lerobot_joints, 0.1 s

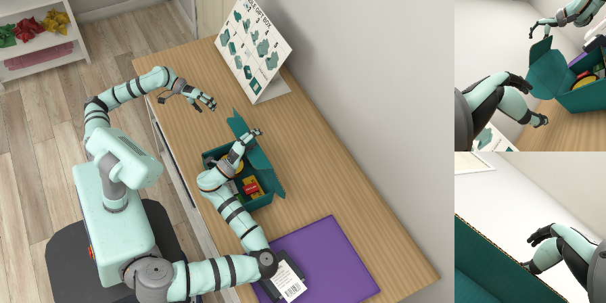R joints 85 33 -68 121 -2 -107 118, 523 47 1158, 96 23 -15, 15 3 99, 49, tips 13 9 105, 18 71 105, 4 71 105. L joints 4 67 22 113 137 -58 -30, 466 329 1012, 41 -50 -77, -49 59 -64, 60, tips 12 -3 104, 18 -76 105, 3 -76 105. Torso joints 192. Base. Camera 142 -561 2202, 23 49 -84, 91 -41 1
{"right_j1.pos": 85.4, "right_j2.pos": 33.1, "right_j3.pos": -68.0, "right_j4.pos": 121.3, "right_j5.pos": -2.3, "right_j6.pos": -106.5, "right_j7.pos": 118.1, "right_grip.pos": 61, "right_thumb_x.pos": 13.3, "right_thumb_y.pos": 8.9, "right_thumb_z.pos": 104.8, "right_index_x.pos": 17.8, "right_index_y.pos": 70.5, "right_index_z.pos": 105.4, "right_middle_x.pos": 3.6, "right_middle_y.pos": 70.9, "right_middle_z.pos": 105.0, "left_j1.pos": 4.4, "left_j2.pos": 66.6, "left_j3.pos": 22.2, "left_j4.pos": 112.7, "left_j5.pos": 136.9, "left_j6.pos": -58.0, "left_j7.pos": -30.3, "left_grip.pos": 74, "left_thumb_x.pos": 12.4, "left_thumb_y.pos": -3.3, "left_thumb_z.pos": 104.4, "left_index_x.pos": 18.0, "left_index_y.pos": -75.6, "left_index_z.pos": 105.3, "left_middle_x.pos": 3.0, "left_middle_y.pos": -75.6, "left_middle_z.pos": 105.3, "t1.pos": 192.4, "forward.pos": 0.0, "left.pos": 0.0, "turn_left.pos": 0.0}

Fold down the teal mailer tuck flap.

{"right_j1.pos": 81.6, "right_j2.pos": 32.2, "right_j3.pos": -69.7, "right_j4.pos": 123.7, "right_j5.pos": -3.5, "right_j6.pos": -109.2, "right_j7.pos": 118.4, "right_grip.pos": 68, "right_thumb_x.pos": 13.0, "right_thumb_y.pos": 3.6, "right_thumb_z.pos": 104.0, "right_index_x.pos": 17.8, "right_index_y.pos": 70.4, "right_index_z.pos": 105.4, "right_middle_x.pos": 3.6, "right_middle_y.pos": 71.1, "right_middle_z.pos": 104.9, "left_j1.pos": 4.1, "left_j2.pos": 66.6, "left_j3.pos": 22.5, "left_j4.pos": 112.9, "left_j5.pos": 136.8, "left_j6.pos": -57.9, "left_j7.pos": -30.2, "left_grip.pos": 75, "left_thumb_x.pos": 12.5, "left_thumb_y.pos": -3.0, "left_thumb_z.pos": 104.4, "left_index_x.pos": 18.0, "left_index_y.pos": -75.8, "left_index_z.pos": 105.3, "left_middle_x.pos": 3.1, "left_middle_y.pos": -75.8, "left_middle_z.pos": 105.4, "t1.pos": 192.7, "forward.pos": 0.1, "left.pos": -0.1, "turn_left.pos": 0.0}
